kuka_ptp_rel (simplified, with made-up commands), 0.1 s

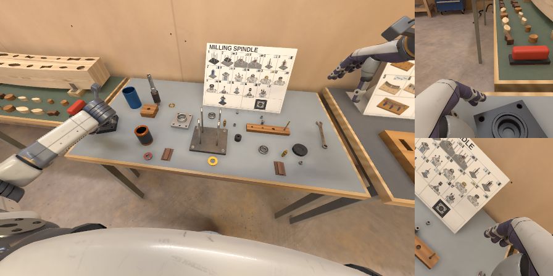R joints 67 57 -31 101 68 -96 19, 570 -347 293, 0 0 -100, 99 17 0, 96, tips 15 -12 123, 21 106 124, 4 106 125, -13 107 122, -28 104 102. L joints 23 63 -28 101 18 -97 139, 524 557 49, 50 18 -85, 34 -94 0, 96, tips 15 9 124, 23 -101 126, 6 -103 125, -10 -40 66, -21 -39 60. Torso joints 605. Camera 124 10 549, 61 8 -79, 13 -99 0

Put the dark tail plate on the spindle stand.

L: PTP_REL {A1 0.44, A2 -0.95, A3 -0.68, A4 -1.55, A5 -0.78, A6 0.72, A7 0.08}
